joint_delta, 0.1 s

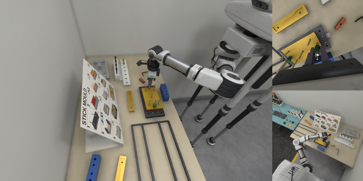R joints -57 104 86 111 75 88 -38, 696 1 961, 0 0 -100, -28 -96 1, 19. Torso joints 614. Base. Camera 924 589 1564, -15 -65 -74, -98 17 5

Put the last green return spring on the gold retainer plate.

R500481529511529477495481 B500500500
